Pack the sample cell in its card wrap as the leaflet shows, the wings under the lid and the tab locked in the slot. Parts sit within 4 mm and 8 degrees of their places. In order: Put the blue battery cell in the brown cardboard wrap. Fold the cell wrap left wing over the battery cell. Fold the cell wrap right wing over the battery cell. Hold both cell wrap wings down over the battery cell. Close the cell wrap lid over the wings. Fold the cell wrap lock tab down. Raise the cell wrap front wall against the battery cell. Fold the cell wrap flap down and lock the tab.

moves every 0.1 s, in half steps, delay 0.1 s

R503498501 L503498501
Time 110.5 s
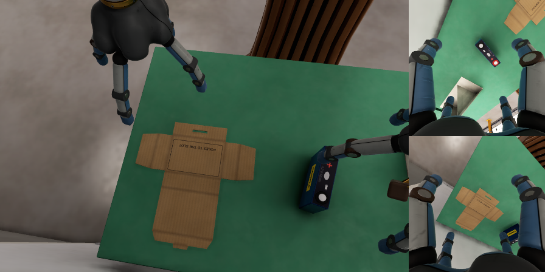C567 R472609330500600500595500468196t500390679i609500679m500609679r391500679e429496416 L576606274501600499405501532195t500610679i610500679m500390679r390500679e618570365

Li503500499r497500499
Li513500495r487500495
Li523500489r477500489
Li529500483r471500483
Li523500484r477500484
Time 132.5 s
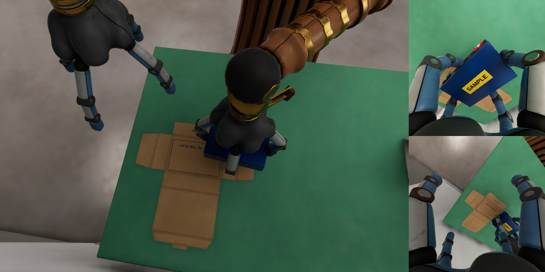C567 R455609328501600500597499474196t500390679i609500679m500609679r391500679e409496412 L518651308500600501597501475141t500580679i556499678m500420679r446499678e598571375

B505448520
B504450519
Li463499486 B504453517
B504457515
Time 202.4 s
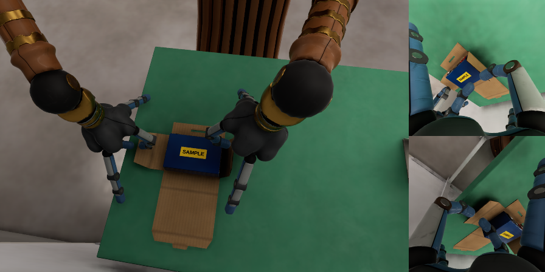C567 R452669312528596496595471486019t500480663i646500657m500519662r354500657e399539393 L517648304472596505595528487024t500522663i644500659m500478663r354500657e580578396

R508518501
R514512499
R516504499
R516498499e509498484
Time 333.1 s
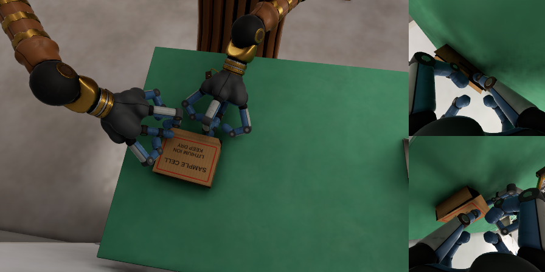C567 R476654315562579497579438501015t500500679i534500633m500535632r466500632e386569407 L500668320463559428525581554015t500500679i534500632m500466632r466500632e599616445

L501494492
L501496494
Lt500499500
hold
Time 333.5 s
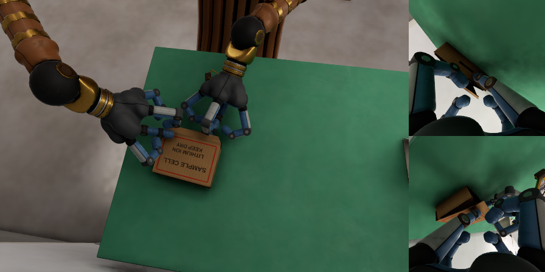C567 R476654315562579497579438501015t500500679i534500633m500535632r466500632e386569407 L500667318463559428525581554015t500501679i534500632m500466632r466500632e598616443

hold
Rt500499500
R500500502 L498498502
R498500502 L494498503t500501500
R499498504t500499501 L491498504
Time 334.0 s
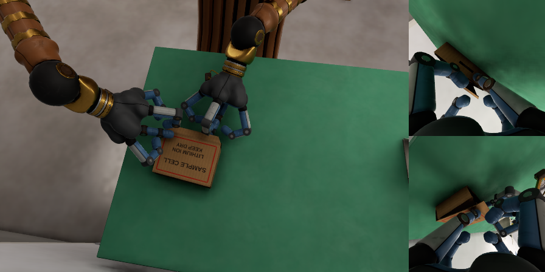C567 R476654315562579497579438501015t500500678i534500633m500535632r466500632e386569407 L500667318464559428525581554014t500500679i534500632m500466632r466500632e598616443

L489498504t500500499
R500500502 L491498504t500499499
R498500502e497494496 L492498503t500498499
R499500504 L492498503
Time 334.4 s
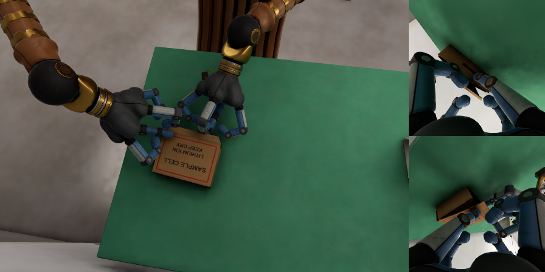C567 R475654316562579497579438501015t500500679i534500633m500535632r466500632e386569407 L497667319464559428525581554015t500501679i534500632m500466632r466500632e597616442

L491498506t500498499
R500500502 L491498506
R500500502 L492498503
R499500504 L494498503t500499500
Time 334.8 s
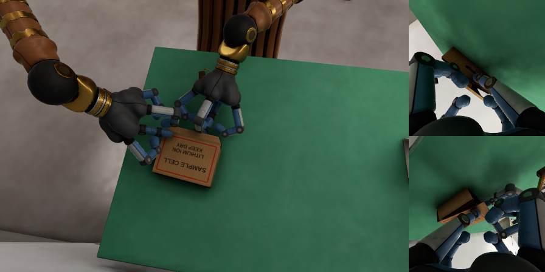C567 R475655316562579497579438501015t500500679i534500633m500535632r466500632e385568407 L495667320464559428525581554014t500500678i534500632m500466632r466500632e597617442

Rt500499501 L494498503
R501502504 L494498501
R499502504 L494498501
R499502504t500501499 L494498503
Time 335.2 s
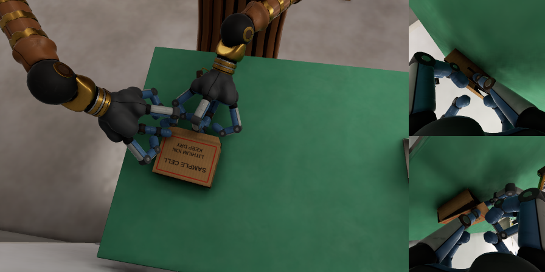C567 R474655317562579497579438501015t500500679i534500633m500535632r466500632e385568408 L494667320464559428525581554014t500499679i534500632m500466632r466500632e596617441

R499502504t500502498 L496498503
R501502504t500500499 L498498500
Rt500497501
Rt500496502 Lt500500499
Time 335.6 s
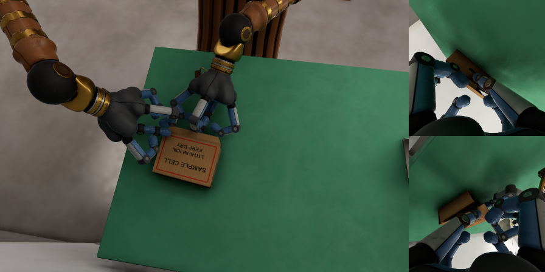C567 R473656317562579497579438501013t500502677i534500633m500535632r466500632e385569409 L493667320464559428525581554014t500500679i534500632m500466632r466500632e596617441

Lt500501500
Lt500501500
Lt500499500
R502500500 Lt500499500
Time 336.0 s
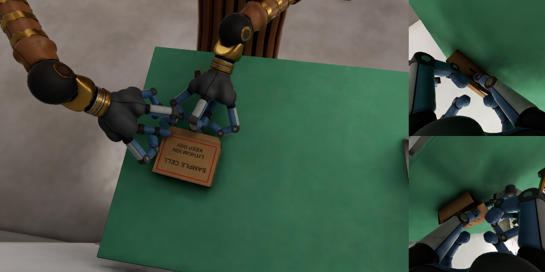C567 R473656317562579497579438501016t500500678i534500633m500535632r466500632e385569409 L493667320464559428525581554015t500501679i534500632m500466632r466500632e596617440

R502504500
R502506502t500499501 L500498502
R503506504 L501498504
R503504504
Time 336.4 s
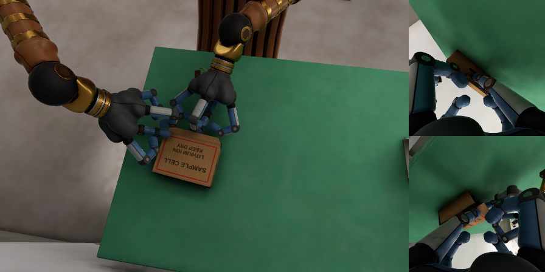C567 R473657317562579497579438501015t500500678i534500633m500535632r466500632e386569409 L492667320464559428525581554015t500500679i534500632m500466632r466500632e596617440

R503504504 L502498502
R502504502 L502496500
R504504501
Lt500498499
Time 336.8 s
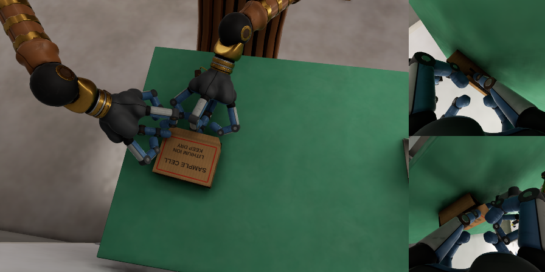C567 R473658317562579497579438501014t500501678i534500633m500535632r466500632e386570409 L493666320464559428525581554016t500501679i534500632m500466632r466500632e596617441

R503504504t500497502 L502498498
L502496498
R503504504t500496502 L502496498t500497498
L502496498
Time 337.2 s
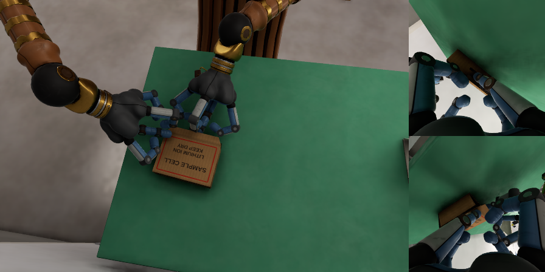C567 R473658317562579497579438501014t500502678i534500633m500535632r466500632e386570409 L493666320463559428525581554016t500502680i534500632m500466632r466500632e596617441

R502504502 L502496498t500496498
R502504502t500495502 L502496498
R503504504t500495503 L502496498t500495497
R503504504 L502496498
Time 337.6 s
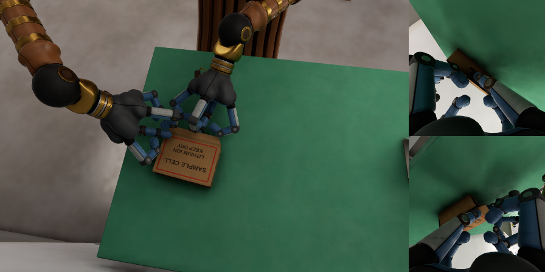C567 R473659317562579497579438501014t500501678i534500633m500535632r466500632e386571409 L492666319463559428525581554016t500502680i534500632m500466632r466500632e595617440

R503504504t500495503 L502496498t500494497
R503504504t500494503 L504496497t500494497
Lt500494496
Rt500493503 Lt500494496
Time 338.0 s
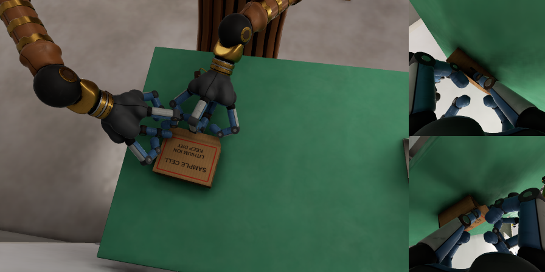C567 R474660318562579497579438501014t500501679i534500633m500535632r466500632e387571409 L492666319463559428525581554016t500501680i534500632m500466632r466500632e595617440

hold
Lt500493496
hold
R503500504
R503498506 Lt500493496
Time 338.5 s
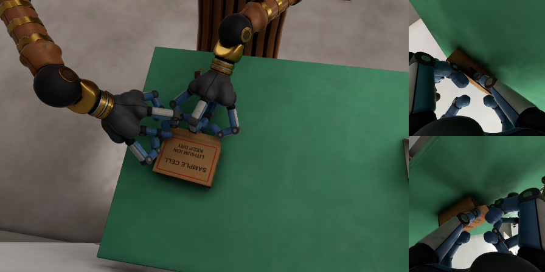C567 R474660318562579497579438501015t500500678i534500633m500535632r466500632e387571409 L492666319463559428525581554016t500501679i534500632m500466632r466500632e595617440

R503496508 Lt500492496
R504496509
R506498509t500496502
R506498511
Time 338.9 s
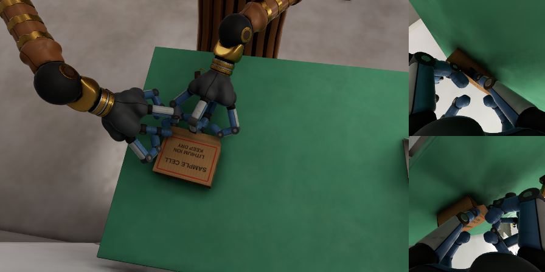C567 R474659319562579497579438501017t500498680i534500633m500535632r466500632e386571410 L492666319463559428525581554015t500501679i534500632m500466632r466500632e595617440

R506500511t500497502
R506500511t500498501 Lt500492495
R506500511t500498501
R506500511t500499501
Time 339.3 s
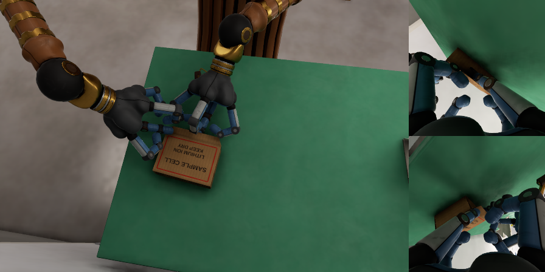C567 R475659321562579497579438501017t500498680i534500633m500535632r466500632e386571411 L493666319464559428525581554015t500501679i534500632m500466632r466500632e595617440

R506500509t500499501
R503500508
R503502506t500499500 L502494502
L502492502
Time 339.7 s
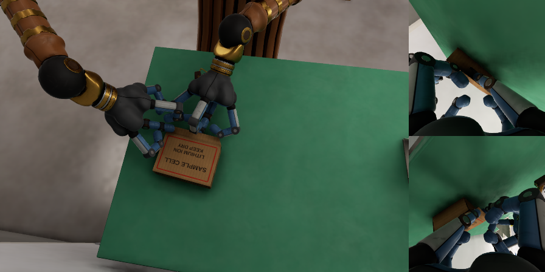C567 R475659322562579497579438501015t500500679i534500633m500535632r466500632e386571413 L493666319464559428525580554015t500501679i534500632m500466632r466500632e595617440

R503504504t500497501 L502492502
R503506504 L502492502t500490494
R502508502e501498494 L502490502
R502506502t500495503 L500490502t500489493
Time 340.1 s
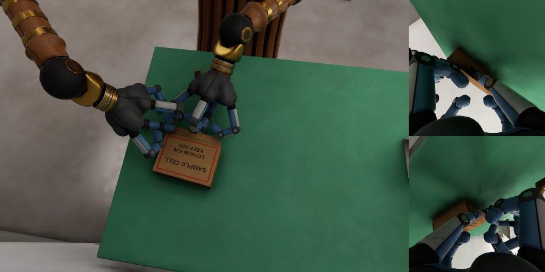C567 R475660322562579497579438501013t500502677i534500633m500535632r466500632e386571412 L493665318464559428525580554017t500503680i534500632m500466632r466500632e595617440

R504506501 L500490502t500488493
Rt500493504 Lt500487492
Rt500492504 Lt500485491
Rt500491505 Lt500484491
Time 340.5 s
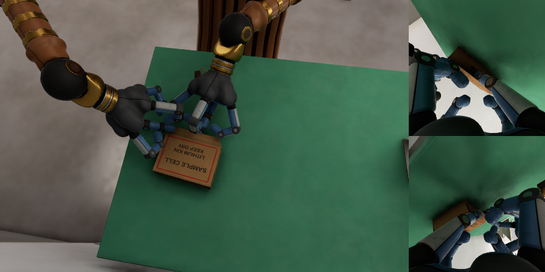C567 R475661322562579497579438501012t500504677i534500633m500535632r466500632e386571412 L493665318464559428525580554019t500504681i534500632m500466632r466500632e595617440

Rt500490505 Lt500484490
Rt500489506 Lt500483490
Lt500482489
R504504501t500488506 L500490502t500482489
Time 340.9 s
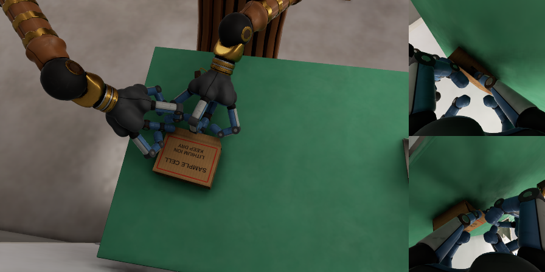C567 R475661322562579497579438501012t500503677i534500633m500535632r466500632e386571412 L493665318464559428525580554018t500504680i534500632m500466632r466500632e595617440

hold
R504504501t500487506 Lt500481488
R504500501t500486507
R504498501t500486507 L501490504t500481488
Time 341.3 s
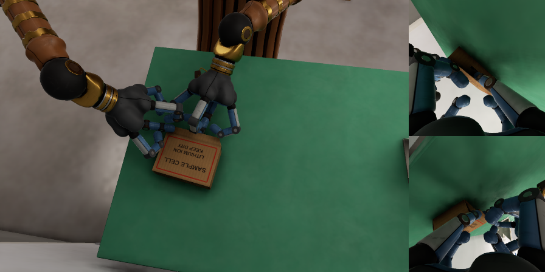C567 R475661322562579497579438501013t500502677i534500633m500535632r466500632e386571412 L493665318464559428525580554016t500502680i534500632m500466632r466500632e595617439

R504498501
R502500502t500487506 Lt500481488
R502500502 Lt500482488
Rt500488506 L502496502
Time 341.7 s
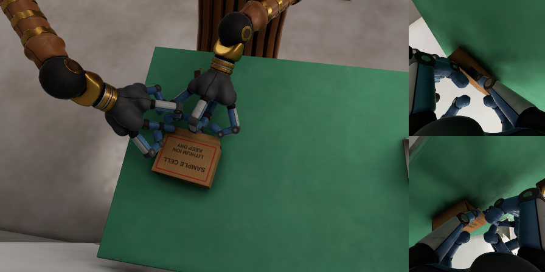C567 R475660322562579497579438501016t500500678i534500633m500535632r466500632e385571412 L492665318464559428525580554014t500500679i534500632m500466632r466500632e595617439

Rt500489506 L502500502
L502502502
Rt500486507 L502500502t500487491
L504500501
